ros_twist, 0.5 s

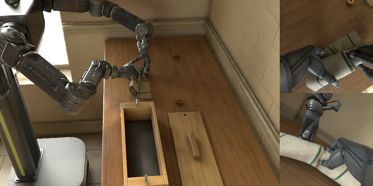R 542 -31 52, 52 21 -83, 84 3 53, 7, tips 12 24 104, 18 48 106, 4 38 104, -10 39 102, -23 43 91. L 555 45 50, -67 -32 -67, -72 3 70, 81, tips 13 10 103, 18 -90 104, 3 -90 105, -11 -90 102, -24 -88 86. Base. Camera 474 -1210 893, 6 78 -62, 100 -8 0

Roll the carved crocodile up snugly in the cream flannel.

right_twist: {linear: {x: -0.001, y: 0.009, z: -0.009}, angular: {x: -0.01, y: 0.55, z: 0.00}}
right_gripper: {position: 0.000}
right_thumb: {thumb_x: 0.000, thumb_y: 0.000, thumb_z: 0.000}
right_index: {index_x: 0.000, index_y: 0.000, index_z: 0.000}
right_middle: {middle_x: 0.000, middle_y: 0.000, middle_z: 0.000}
right_ring: {ring_x: 0.000, ring_y: 0.000, ring_z: 0.000}
right_little: {little_x: 0.000, little_y: 0.000, little_z: 0.000}
left_twist: {linear: {x: 0.001, y: 0.000, z: -0.001}, angular: {x: 0.00, y: 0.00, z: 0.00}}
left_gripper: {position: 0.081}
left_thumb: {thumb_x: 0.000, thumb_y: 0.000, thumb_z: 0.000}
left_index: {index_x: 0.000, index_y: 0.000, index_z: 0.000}
left_middle: {middle_x: 0.000, middle_y: 0.000, middle_z: 0.000}
left_ring: {ring_x: 0.000, ring_y: 0.000, ring_z: 0.000}
left_little: {little_x: 0.000, little_y: 0.000, little_z: 0.000}
cmd_vel: {linear: {x: 0.000, y: 0.000}, angular: {z: 0.000}}
